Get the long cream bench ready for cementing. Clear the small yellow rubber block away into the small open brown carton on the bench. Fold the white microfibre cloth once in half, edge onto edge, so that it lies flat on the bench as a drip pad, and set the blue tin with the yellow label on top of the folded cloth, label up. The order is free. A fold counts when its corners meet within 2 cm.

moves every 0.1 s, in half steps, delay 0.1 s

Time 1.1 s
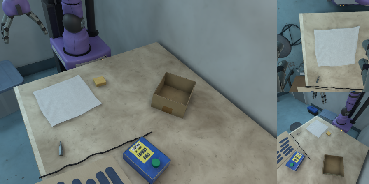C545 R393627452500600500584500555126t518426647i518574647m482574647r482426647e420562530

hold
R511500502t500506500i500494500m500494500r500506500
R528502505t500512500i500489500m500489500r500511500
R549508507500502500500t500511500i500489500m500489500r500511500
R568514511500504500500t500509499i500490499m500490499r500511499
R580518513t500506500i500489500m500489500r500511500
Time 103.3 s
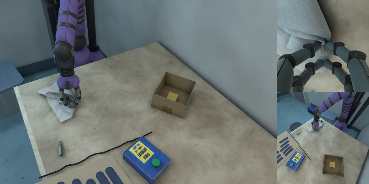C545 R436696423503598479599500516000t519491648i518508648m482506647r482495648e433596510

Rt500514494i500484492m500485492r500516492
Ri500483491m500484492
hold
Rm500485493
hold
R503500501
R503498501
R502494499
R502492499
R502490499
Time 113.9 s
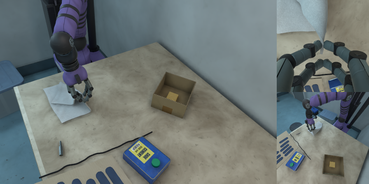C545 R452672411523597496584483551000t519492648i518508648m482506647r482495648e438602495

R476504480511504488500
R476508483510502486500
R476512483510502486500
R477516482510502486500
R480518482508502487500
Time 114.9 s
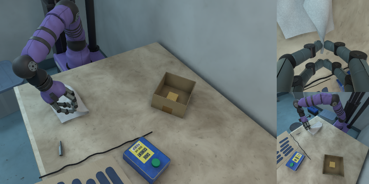C545 R441679401546588512578453541000t519493647i518509648m482506647r482495648e431615473

R479522488506504488500
R483524490505502487500
R484524491505502487500
R483526490506502488500
R486524490505502489500i500482492
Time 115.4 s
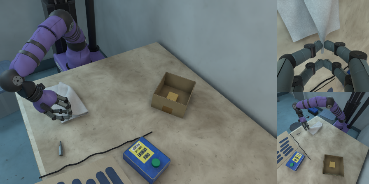C545 R437685399556581516574443536000t519493647i518509648m482506647r482495648e426620467

R490520492505502489500
R492514496
R496508498501500497500
hold
hold
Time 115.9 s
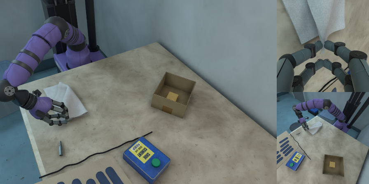C545 R434690397562576518569436533000t519493647i518509648m482506647r482495648e422625462

hold
R497500499502500499500
R493504500
R489510498502500496500
R487512499502500496500
R486514497502500496500
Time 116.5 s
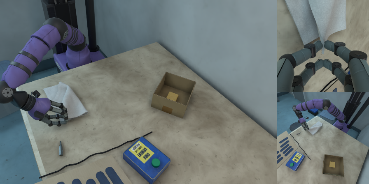C545 R433691397563575519568434532000t519493647i518509648m482506647r482495648e420627461

R489512498503500493500
R491512497
R492508498502500496500
hold
hold
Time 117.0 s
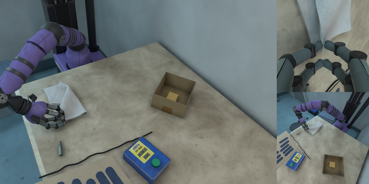C545 R430694396566572520565431531000t519493647i518510648m482506647r482495648e417630459

hold
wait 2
Rt500506497i500488494m500492495r500509495
R500500500t500496499i500500497m500503498r500496498
Rt500489499i500507498m500511499r500488499
Rt500488500i500509499m500511500r500488500
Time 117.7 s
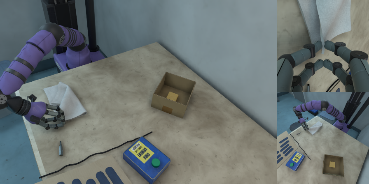C545 R430694396566572521565431531005t519489646i518510646m482509646r482492646e417630458

Ri500509500
Rt500497500i500504500r500495500
hold
hold
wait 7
R491492494
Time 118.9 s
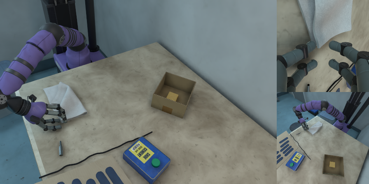C545 R430694396566572521565431531020t519482646i518518646m482518647r482482646e417630458

R482484488498500501500
R480472489497500509500
R483460497494500519500
R483454507491498526500
R480456514489496527500
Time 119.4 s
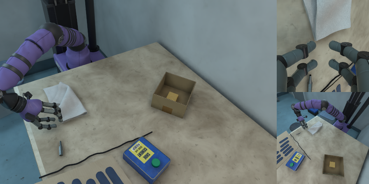C545 R426689394561577519570437533020t519482646i518518646m482518647r482482646e417629459

R485462520489496527500
R488466528491494526500
R487468538491494526500e537452547
R487470545491494526500
R489472551490492524500
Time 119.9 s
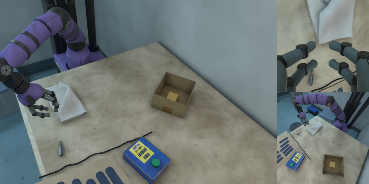C545 R421679401539591513582459541020t519482646i518518646m482518647r482482646e425617470

R489476554490492521500
R491478557494494519500
R489482561494494519500
R489488561494494516500
R489490561494496516500
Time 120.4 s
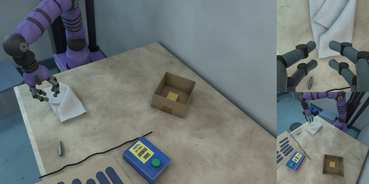C545 R417673418518598506585482550020t519482646i518518646m482518647r482482646e430601495

R489492558494496516500
R491492557496496515500
R492496559497496514500
R495496559496496512500
R495498549495496511500
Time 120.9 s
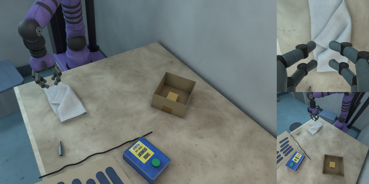C545 R414671434504600501584496554020t519482646i518518646m482518647r482482646e425594516

R495500535497498507500
R497500517
hold
hold
hold
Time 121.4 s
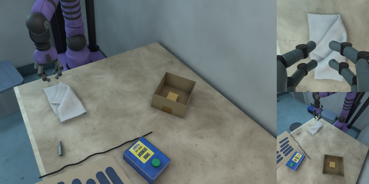C545 R413671441500600500584500555020t519482646i518518646m482518647r482482646e422593522

R500504500500504500500t500497500i500503500m500504500r500497500
R502508496500512500500t500491500i500509500m500509500r500491500
R503514491500520500500
R505522487500524500500
R506524488500526500500
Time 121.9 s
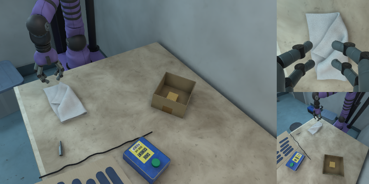C545 R414674439500600500589500545036t519474646i518525646m482525647r482475646e424593519

R506524491500528500500
R506524491500528500500
R506522488500526500500
R508520487500526500500
R508522487500526500500
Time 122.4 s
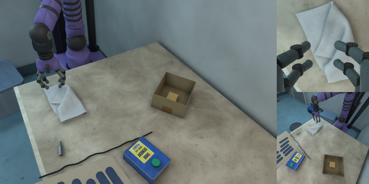C545 R416680436500600500597500523038t519473646i518527646m482527647r482473646e426594515

R508522490500526500500
R506522491500528500500
R506524491500528500500
R504524492500526500500
R504518492500520500500
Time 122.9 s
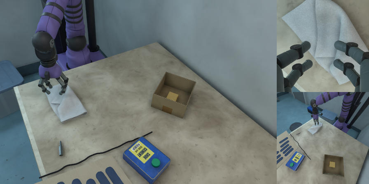C545 R418686433500600500600500497038t519473646i518527646m482527647r482473646e429595510

R503512493498514501500
R501508497498508501500
hold
hold
hold
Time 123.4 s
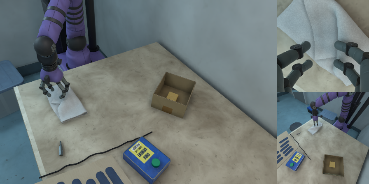C545 R418690432499600500599501485038t519473646i518527646m482527647r482473646e430596508

R498508501501500497500t500501500i500498500m500497500r500502500
R498520501499500496500t500507498i500489497m500489497r500511497
R496526501499500496500t500502500i500497500m500497500r500503500
R497524502499500496500t500508498i500489497m500489497r500511497
R498516501t500498501i500504501m500505501r500496501
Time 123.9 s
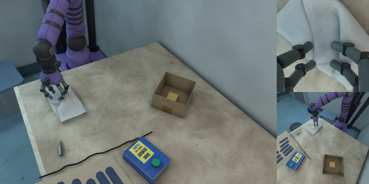C545 R418695432503600500599497485028t519477646i518521645m482520646r482479645e430597506

Ri500504501m500505501r500496501
Ri500507502
hold
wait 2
R500500500
R502502499e509502496
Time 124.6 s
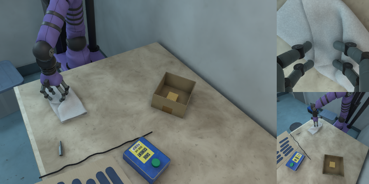C545 R418695432503600499599497485034t519475646i518525647m482525646r482476646e430597506

hold
R502502499
R500502500
hold
R500502500
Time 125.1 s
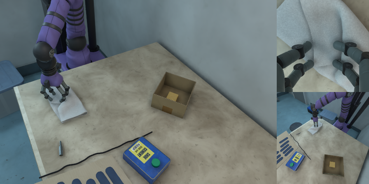C545 R418696432503600500599497485034t519475646i518525647m482525646r482476646e432597505

hold
R502502499
R502502499
hold
R499502498
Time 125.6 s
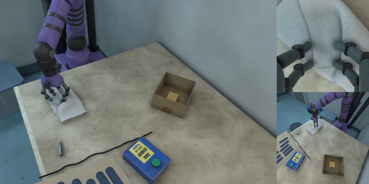C545 R418697432503600499599497485034t519475646i518525647m482525646r482476646e432597505

hold
R500504500
hold
R498504501
hold
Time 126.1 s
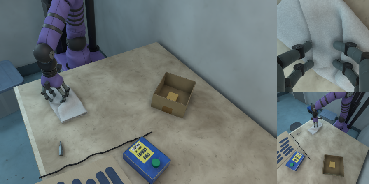C545 R418697432503600499599497485034t519475646i518525647m482525646r482476646e432597504

R500504500
R500500500
hold
hold
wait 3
R504500499t500504500i500496500m500496500r500504500
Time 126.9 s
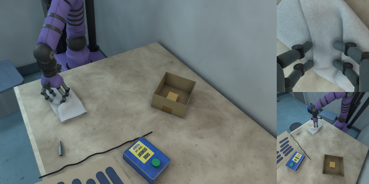C545 R418698432503600499599497485034t519475646i518525646m482525646r482476646e432597504

R507500500i500495500
R507500500t500504500m500496500r500504500
R504500499t500504500i500496500m500496500r500504500
R504500499t500502500i500499500m500499500r500501500
R504500499t500503499i500495499m500495499r500505499
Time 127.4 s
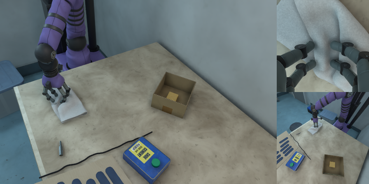C545 R419697431503600499599497485023t519480646i518520646m482520646r482480646e432597504

Rt500507498i500489497m500490497r500510497
Rt500508497i500487496m500488496r500513496
Rt500507498m500490497
Rt500505499i500493498m500493498r500507498
R500500500t500503500i500497500m500495499r500505499
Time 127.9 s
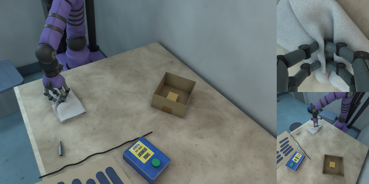C545 R420697431503600499599497485005t519488645i518509643m482511644r482489644e433597504

Rt500501500i500499501m500498500r500503500
Ri500501501m500500501r500501500
R500498500t500500501i500502501r500500501
R500496500t500500501i500502501m500501501
R500492500i500502501r500499501
R500490500
R500488500
R500488500
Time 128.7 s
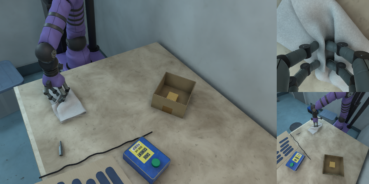C545 R420696431503600500599497485009t519487646i518512646m482512646r482487646e432597505

R500490500
R500494500
hold
hold
R499502503
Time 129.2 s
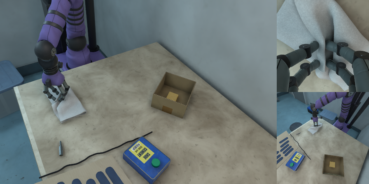C545 R420694431503600499599497485009t519487646i518512646m482512646r482487646e432597506

R499506503i500501501
R500508500
R500510500
R500510500
R500510500
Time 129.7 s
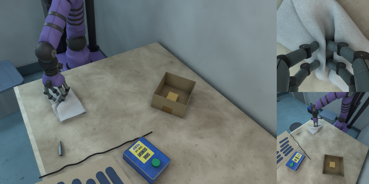C545 R420696432503600499599497485010t519487646i518513647m482512646r482487646e432597505

R500510500
R500506500
hold
R500502500
hold
Rm500501501
hold
R497502499t500497500i500503500m500504501r500497500
R496502501t500491501i500509501m500509501r500491501
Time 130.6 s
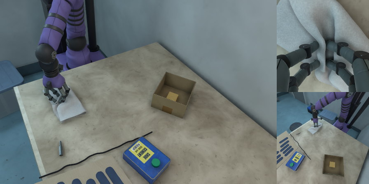C545 R420698431503600499599497485010t519487646i518513646m482512646r482487646e432597504

R494502502t500488500i500513500m500513500r500488500
R494500502t500490500i500512500m500513500r500490500
Ri500511500m500511501r500493500
R497502502i500509500m500508501
Ri500507501m500506501
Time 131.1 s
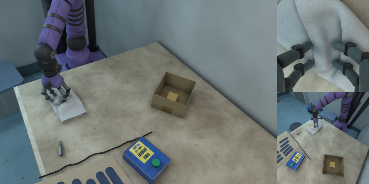C545 R419698432503600499599497485036t519474646i518526646m482526646r482475647e432597504

hold
Ri500503501
Ri500502501
Rt499499501r500498500
Ri500501501m500502501
R500500500
R499490498i500500501m500501501
R499478498
R500470500i500499500m500499500
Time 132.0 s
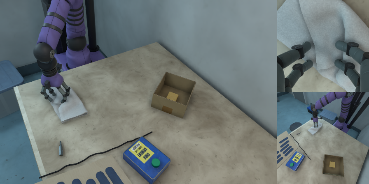C545 R418695432503600500599497485039t518474647i518529647m482529647r482473646e431597505

R498468501t501500499i500498499m500497499r500501500
R498480501i500498499
hold
Rm500499500
hold
R502500499t500497500i500503500m500503500r500496500
R503498493498506501500t500491500i500509500m500509500r500490500
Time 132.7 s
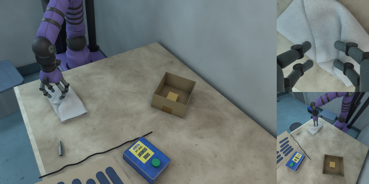C545 R418691432503600499599497485037t519474646i518527647m482526646r482474646e431596507

R505498487495512503500t500488500i500512500m500513500r500487500
R510498479491518504500m500510500
R512496475487524506500
R512496472487526506500
R514496471487526506500
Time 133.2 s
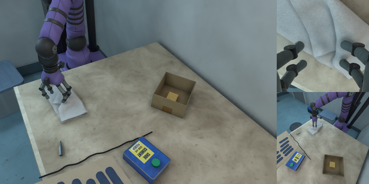C545 R420691427498600492595499469061t519462646i518538647m482538646r482462646e433596507

R514496468487526506500
R512494468487524506500
R509496474492520506500
R507498483493514505500
R506500491
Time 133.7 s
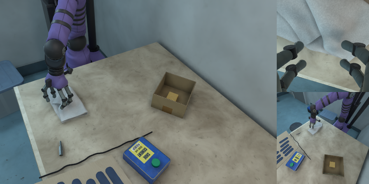C545 R423690418490598484586501449061t519461646i518539646m482539646r482461646e437598506

R503500498497502499500
hold
R498498501500500500500
hold
R500500500
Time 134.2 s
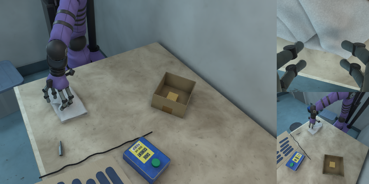C545 R424689418489598482585500447061t519461646i518539646m482539646r482461646e437598506

R500504500
R497508499
R497510499
R498514501
R498516501
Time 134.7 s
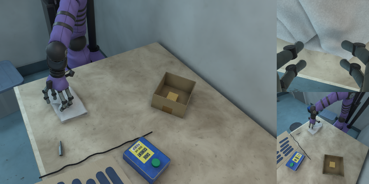C545 R423692417489598482585500447061t519461646i518539646m482539646r482461646e438598505

R497514499
R497510499
R500508500
hold
hold
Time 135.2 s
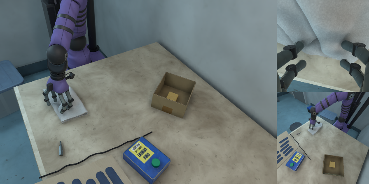C545 R423695417489598482585500448061t519461646i518539646m482539646r482461646e438599504

hold
R500500500
R500502500
hold
R498502501
R497504499
hold
